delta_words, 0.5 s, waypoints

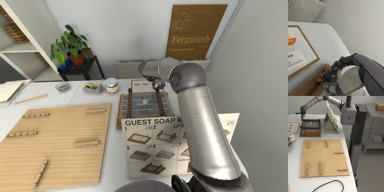R 95 464 478, 1 100 0, 97 -1 23, 32, tips 13 17 104, 21 61 105, 6 62 105, -8 35 48. Base. Head -6 49. Camera 562, 0 75 66, 100 0 0

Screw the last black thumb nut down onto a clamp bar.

R up 1 near 1 ccw 60 open 4t500498500i499503500m500502500r500499506 B500500500
